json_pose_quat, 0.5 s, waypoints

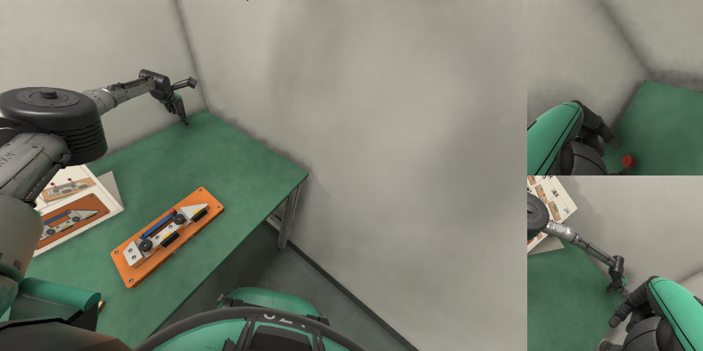R 498 123 427, 0 0 -100, 26 97 0, 8, tips 15 31 125, 15 63 125, 6 43 74, -10 40 66, -21 39 59. L 712 466 31, 0 0 -100, -89 -45 0, 14, tips 15 -26 124, 15 -67 126, 6 -44 75, -10 -40 66, -22 -39 60. Base. Camera 127 14 454, 61 12 -78, 17 -99 -2
{"right": {"position": [0.498, 0.123, 0.427], "rotation": [0.000, -0.130, -0.992, 0.001], "gripper": 0.008, "thumb": [0.015, 0.031, 0.125], "index": [0.015, 0.063, 0.125], "middle": [0.006, 0.043, 0.074], "ring": [-0.010, 0.040, 0.066], "little": [-0.021, 0.039, 0.059]}, "left": {"position": [0.712, 0.466, 0.031], "rotation": [0.002, 0.852, -0.524, 0.000], "gripper": 0.014, "thumb": [0.015, -0.026, 0.124], "index": [0.015, -0.067, 0.126], "middle": [0.006, -0.044, 0.075], "ring": [-0.010, -0.040, 0.066], "little": [-0.022, -0.039, 0.060]}, "base": [0.000, 0.000, 0.000]}

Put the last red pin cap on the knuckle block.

{"right": {"gripper": 0.007, "ring": [-0.010, 0.041, 0.065]}, "left": {"position": [0.712, 0.466, 0.014], "rotation": [0.002, 0.854, -0.520, 0.000], "thumb": [0.016, -0.027, 0.124], "little": [-0.021, -0.039, 0.059]}}
